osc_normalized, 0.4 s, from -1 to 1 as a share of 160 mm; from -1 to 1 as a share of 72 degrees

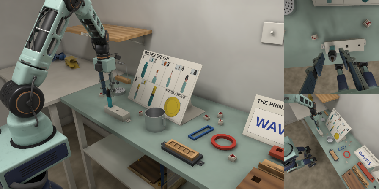R 486 171 122, 0 0 -100, 13 -99 0, 48. Base. Camera -188 -777 638, 63 65 -43, 70 -72 -7

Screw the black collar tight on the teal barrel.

[0.003, -0.003, -0.001, 0.002, 0.001, 0.499, 0.30, 0.000, 0.000, 0.000]
